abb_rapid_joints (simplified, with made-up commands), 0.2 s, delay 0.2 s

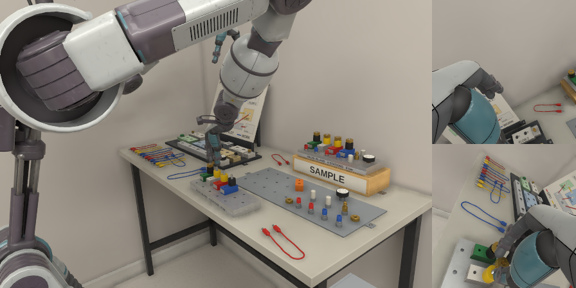R joints 128 25 -141 117 -137 11 -121, 560 41 974, 3 3 -100, 35 93 4, 15, tips 22 40 154, 34 75 155, 9 76 154. L joints 91 35 -45 102 52 -105 45, 752 160 1326, 0 0 -100, -100 0 0, 119, tips 22 14 152, 30 -130 154, 6 -130 154. Torso joints 534. Camera -126 -869 1372, 58 76 -29, 78 -62 -7
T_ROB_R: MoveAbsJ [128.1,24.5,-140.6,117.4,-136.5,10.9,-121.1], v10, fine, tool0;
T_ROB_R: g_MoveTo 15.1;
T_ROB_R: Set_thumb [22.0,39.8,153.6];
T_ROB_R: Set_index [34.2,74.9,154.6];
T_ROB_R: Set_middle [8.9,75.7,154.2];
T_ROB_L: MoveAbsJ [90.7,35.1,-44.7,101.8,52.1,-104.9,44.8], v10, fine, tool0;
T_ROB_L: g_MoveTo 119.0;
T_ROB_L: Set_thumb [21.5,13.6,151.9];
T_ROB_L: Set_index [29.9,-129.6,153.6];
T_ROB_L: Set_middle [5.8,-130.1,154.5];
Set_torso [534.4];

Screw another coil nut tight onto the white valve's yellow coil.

T_ROB_R: MoveAbsJ [128.5,24.5,-140.6,117.0,-132.5,9.8,-125.0], v10, fine, tool0;
T_ROB_R: g_MoveTo 0.2;
T_ROB_R: Set_thumb [22.5,50.1,150.9];
T_ROB_R: Set_index [33.2,70.3,153.1];
T_ROB_R: Set_middle [8.8,71.5,152.5];
T_ROB_L: MoveAbsJ [91.1,35.1,-44.6,101.8,52.2,-105.1,44.8], v10, fine, tool0;
Set_torso [532.8];
